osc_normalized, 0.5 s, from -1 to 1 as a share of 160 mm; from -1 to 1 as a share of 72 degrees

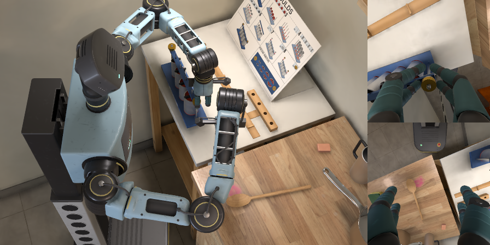R 411 -18 268, 0 0 -100, 0 100 0, 112, tips 19 -66 131, 19 66 131, -19 66 131, -19 -66 131. L 355 223 138, 0 0 -100, -1 -100 0, 6, tips 19 9 131, 19 -13 131, -19 -23 131, -19 23 131. Base. Camera 276 -747 1550, 1 53 -85, 100 -1 0

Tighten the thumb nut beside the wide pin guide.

[0.000, 0.000, 0.000, 0.000, 0.000, 0.000, -1.00, 0.000, 0.000, 0.000, 0.000, 0.000, 0.000, 0.000, 0.000, 0.000, 0.000, 0.000, 0.000, 0.000, 0.000, 0.000, 0.000, 0.000, 0.000, 1.00, 0.000, -0.097, -0.057, 0.000, 0.166, -0.082, 0.000, 0.171, -0.069, 0.000, -0.169, -0.077, 0.000, 0.000, 0.000]
